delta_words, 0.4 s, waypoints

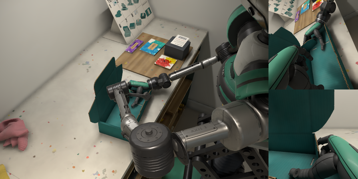R -22 898 850, -58 60 -56, -82 -41 40, 56, tips 49 1 121, 22 101 126, 7 44 74, -10 40 66, -20 40 58. L -25 790 697, -6 100 -4, -13 -4 -99, 47, tips 15 -4 124, 15 -89 124, 6 -43 74, -10 -40 66, -21 -39 60. Base. Camera 906, 2 70 72, 100 -2 0

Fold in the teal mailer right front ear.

R right 2 down 14 away 1 tipaway 1 open 3t485495503i501495501r500500500l499500501 L left 2 down 33 away 10 tipaway 1 cw 13 tipright 3 close 1t500500500i500500500m500500500r500500500l501500500
